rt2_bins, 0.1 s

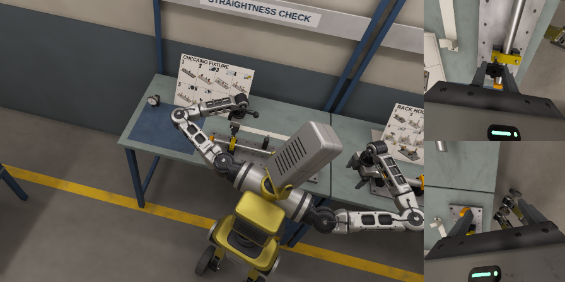R 370 -283 200, 0 0 -100, -80 -60 0, 100. L 344 309 140, 0 1 -100, -97 -23 0, 32. Base. Camera -634 -30 1348, 56 26 -79, 52 -85 8

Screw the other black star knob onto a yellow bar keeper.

0 128 128 128 128 128 128 24 127 127 123 128 128 131 203 128 128 128
